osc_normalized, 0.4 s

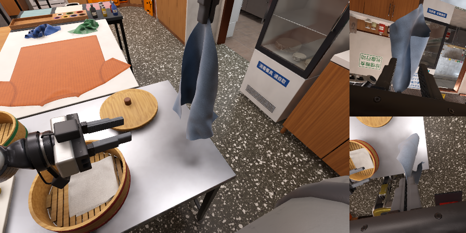R 396 -219 1221, 0 6 -100, 3 -100 -6, 2. L 362 -17 1033, 11 -97 -21, 99 11 0, 40. Base. Head -24 48. Camera 112 -32 1323, 61 -27 -74, -41 -91 0

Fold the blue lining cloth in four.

[0.000, 0.000, 0.000, 0.000, 0.000, 0.000, 1.00, 0.000, 0.000, 0.000, 0.000, 0.000, 0.000, 0.28, 0.000, 0.000, 0.000, 0.000, 0.000]
